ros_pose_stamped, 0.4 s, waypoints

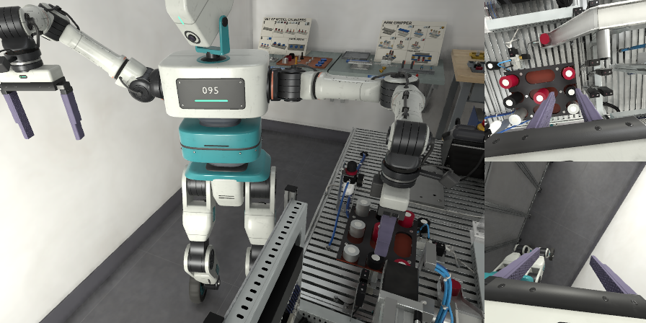R 386 -356 363, 0 0 -100, 0 -100 0, 128. L 495 444 165, 0 0 -100, 95 -32 0, 53. Base. Camera 1064 218 716, -84 -12 -52, -12 99 -4
right_pose: {position: {x: 0.3860, y: -0.3558, z: 0.3628}, orientation: {x: -1.000, y: 0.000, z: 0.000, w: 0.000}}
right_gripper: {position: 0.1280}
left_pose: {position: {x: 0.4955, y: 0.4440, z: 0.1650}, orientation: {x: -0.812, y: -0.584, z: -0.002, w: 0.001}}
left_gripper: {position: 0.0526}
base: {forward: 0.0000, left: 0.0000, turn_left: 0.000}

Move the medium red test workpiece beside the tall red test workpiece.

right_pose: {position: {x: 0.3858, y: -0.3555, z: 0.3629}, orientation: {x: -1.000, y: 0.000, z: 0.000, w: 0.000}}
left_pose: {position: {x: 0.3645, y: 0.5393, z: 0.1638}, orientation: {x: -0.812, y: -0.584, z: 0.000, w: 0.001}}
base: {forward: -0.0001, left: 0.0000, turn_left: 0.000}
